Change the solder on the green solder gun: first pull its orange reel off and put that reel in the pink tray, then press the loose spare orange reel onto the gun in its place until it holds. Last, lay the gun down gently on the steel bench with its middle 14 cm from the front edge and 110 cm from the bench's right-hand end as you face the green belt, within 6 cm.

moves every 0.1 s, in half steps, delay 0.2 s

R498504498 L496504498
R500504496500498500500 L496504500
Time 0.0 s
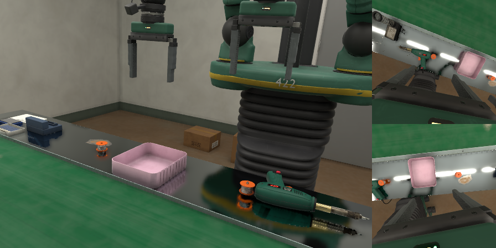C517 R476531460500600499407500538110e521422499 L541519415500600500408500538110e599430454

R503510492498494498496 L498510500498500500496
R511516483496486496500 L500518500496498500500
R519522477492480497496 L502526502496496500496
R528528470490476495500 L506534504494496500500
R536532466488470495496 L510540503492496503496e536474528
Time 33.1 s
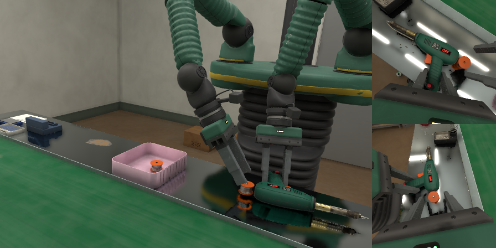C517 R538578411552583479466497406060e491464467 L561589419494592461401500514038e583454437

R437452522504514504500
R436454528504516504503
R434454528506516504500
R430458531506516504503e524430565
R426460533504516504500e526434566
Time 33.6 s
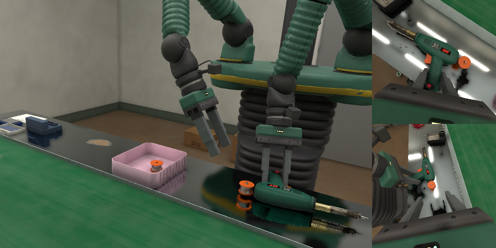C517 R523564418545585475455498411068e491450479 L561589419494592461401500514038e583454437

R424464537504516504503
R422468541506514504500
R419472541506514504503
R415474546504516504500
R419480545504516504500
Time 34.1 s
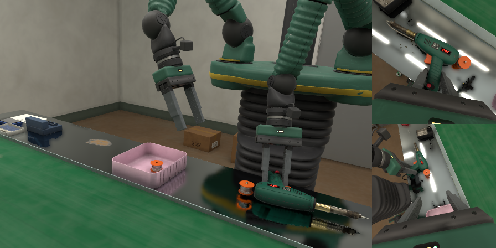C517 R504553429538588473443500418077e494439491 L561589419494592461401500514038e583454437

R430488541504512504500
R446494530502508502503
R459498521502506502500
R475500510
hold
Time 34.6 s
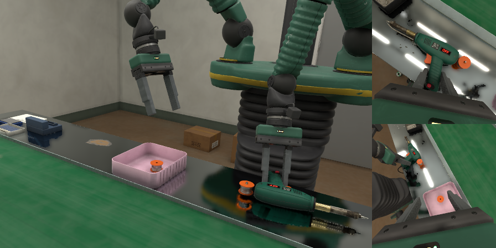C517 R486549440532590471434500425080e495435500 L561589419494592461401500514038e583454437

R496502498
hold
hold
L496496498
L494490498
L492482499
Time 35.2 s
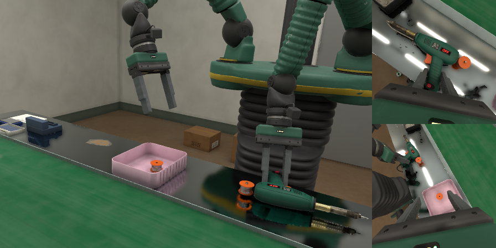C517 R485548441531591472433500426080e495435501 L561589419494592462401500514038e583454437

L488478501
L484478501
L478482499
L472486498
L466490500498500500500
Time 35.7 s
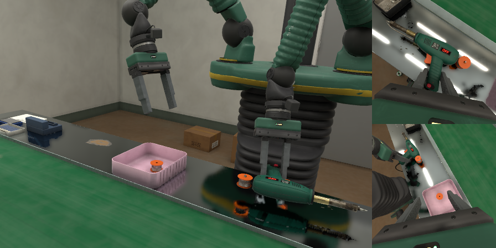C517 R485548441531591472433500426080e495435501 L559584420494592462401500514038e584450439

L460492501
L456492501
L458496501
L458498501
L458498501
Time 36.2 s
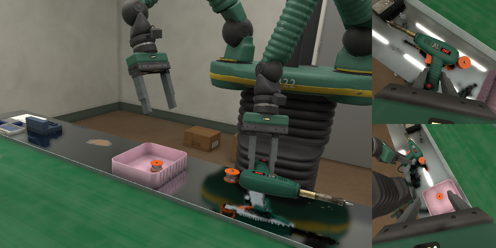C517 R485548441531591472433500426080e495435501 L550582420494592461401500514038e583449442

L458500499e499494510
L456502499e500500502
L456504499
L456506501
L458506501
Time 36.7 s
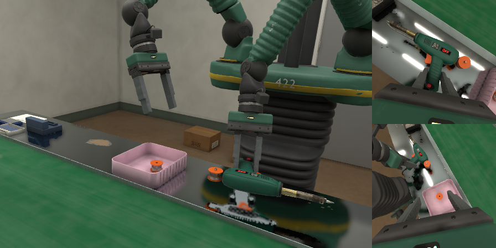C517 R485548441531591472433500426080e495435501 L540582420495592461401500514038e581453440

L462508500e494500506
L466510498
L474514498
L480516499
L486514499
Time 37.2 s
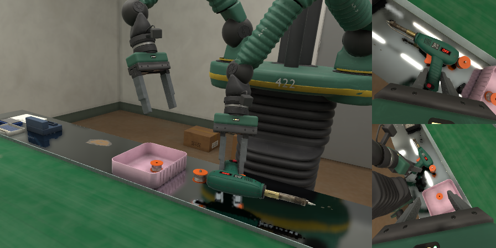C517 R485548441531591472433500426080e495435501 L532584421495592461401500514038e578459439

L490510499
hold
hold
hold
hold
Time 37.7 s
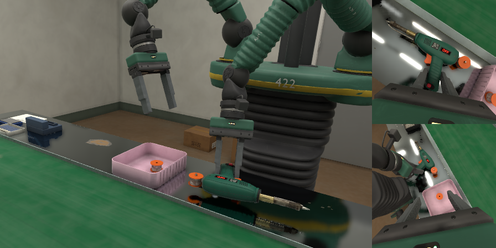C517 R485548441531591472433500426080e495435501 L530586421494592461401500514038e576462439

hold
hold
hold
L496506498e503484508
L496510498e504488504
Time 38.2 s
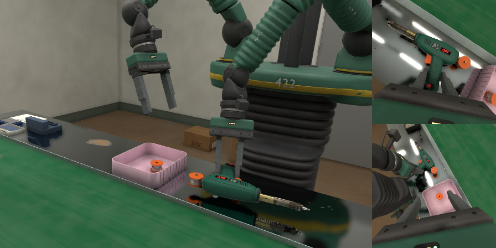C517 R485548441531591472433500426080e495435501 L530586421494592461401500514038e576462439

L494510498
L494508498
L494508498
L496508498
L496508498
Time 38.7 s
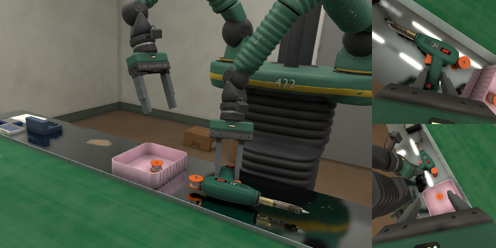C517 R485548441531591472433500426080e495435501 L530588421494592462401500514038e576464437

L494506498
L494506498
hold
hold
L494506498502500500524
